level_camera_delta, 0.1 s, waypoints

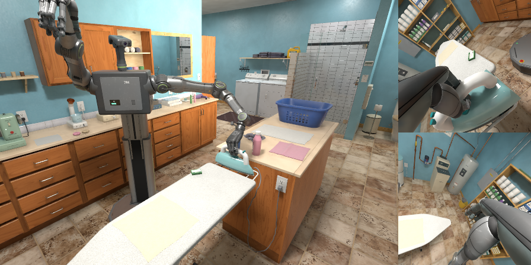R -466 -66 822, 0 100 0, 7 0 -100, 114, tips 18 -13 147, 25 124 148, 5 125 149, -15 125 145, -33 123 122. L 226 640 1263, 9 99 -8, 74 -1 67, 0, tips 18 -48 146, 25 -62 149, 5 -56 146, -14 -65 143, -32 -71 129. Camera 1611, 0 36 93, 100 1 0

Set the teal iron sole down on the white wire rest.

R500500500500500500500 L500506500500500500500t501483493i499512495m500502499r500500500l499501500
